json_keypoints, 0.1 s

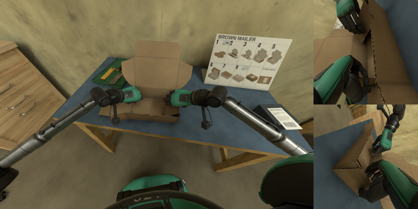R 468 -167 857, 54 -9 -84, 23 97 5, 45, tips 16 24 124, 19 86 125, 4 81 126, -13 74 121, -27 76 109. L 539 35 835, 53 -3 -84, -16 98 -14, 0, tips 17 -35 109, 20 -48 108, 7 -46 62, -10 -43 56, -22 -42 50. Base. Head -9 43. Camera 140 -11 1277, 62 -11 -78, -15 -99 2
{"right": {"points": [403.4, -156.0, 957.4, 460.0, -198.2, 855.1, 475.2, -135.1, 858.1], "thumb": [16.2, 23.7, 123.9], "index": [19.4, 86.0, 125.2], "middle": [4.0, 81.2, 125.6], "ring": [-12.7, 74.2, 121.4], "little": [-27.1, 76.3, 109.3]}, "left": {"points": [474.7, 39.2, 936.2, 537.2, 44.9, 833.4, 540.4, 25.4, 836.3], "thumb": [16.6, -34.7, 108.6], "index": [19.6, -48.0, 108.3], "middle": [6.6, -46.1, 61.5], "ring": [-10.1, -43.4, 55.6], "little": [-22.1, -41.9, 50.5]}, "base": [0.0, 0.0, 0.000], "head": [-0.150, 0.750]}

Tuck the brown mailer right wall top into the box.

{"right": {"points": [403.8, -158.4, 950.7, 461.4, -195.2, 848.8, 473.2, -146.2, 850.3], "thumb": [17.0, 27.4, 123.3], "index": [20.9, 78.0, 125.1], "middle": [4.4, 76.7, 124.9], "ring": [-12.7, 73.6, 121.3], "little": [-27.2, 76.4, 109.3]}, "left": {"points": [475.7, 38.8, 934.2, 538.2, 44.5, 831.4, 541.5, 25.0, 834.3], "thumb": [21.8, -60.8, 90.6], "index": [24.8, -28.8, 90.0], "middle": [6.8, -44.8, 63.1], "ring": [-10.4, -42.8, 55.9], "little": [-21.6, -41.5, 50.8]}, "base": [0.2, -0.2, 0.000]}
